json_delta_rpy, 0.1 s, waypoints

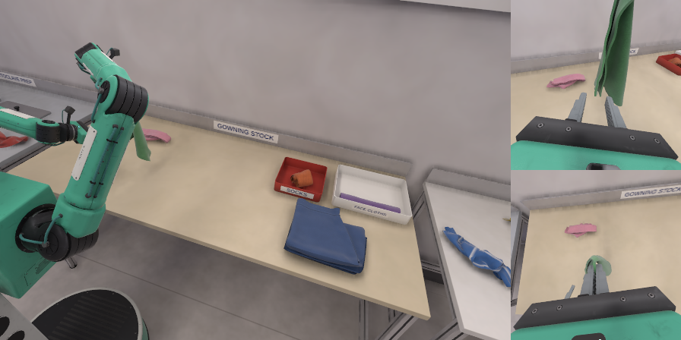R 635 -38 419, 52 5 -85, 8 -100 0, 3. L 573 47 254, 85 -35 -39, -43 -89 -14, 36. Base. Camera -243 -822 901, 76 17 -62, 27 -96 7

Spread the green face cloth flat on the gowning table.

{"right": {"position": {"x": -0.1, "y": 1.3, "z": 0.1}, "rotation": {"roll": 0.0, "pitch": 0.0, "yaw": -0.1}}, "left": {"position": {"x": -0.2, "y": -0.3, "z": -0.3}, "rotation": {"roll": 0.2, "pitch": 0.0, "yaw": -0.4}}, "base": {"forward": 0.1, "left": 0.3, "turn_left": 0.0}}
